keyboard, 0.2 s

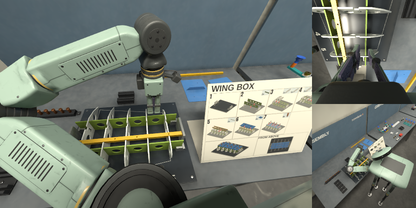R -10 340 288, 0 100 0, -10 0 99, 22. Base. Head -17 49. Camera 481, 0 75 66, 100 0 0

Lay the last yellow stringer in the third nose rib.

B 24 -31 0.0
